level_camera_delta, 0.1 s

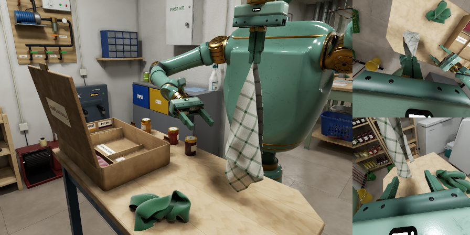R 82 235 688, 46 36 -81, -87 -1 -49, 68. L 193 24 572, 0 100 0, -79 0 61, 2. Base. Camera 438, 0 30 95, 100 -1 0

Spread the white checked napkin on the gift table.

R505502500499502498500 L500499504500484500498 B500500500
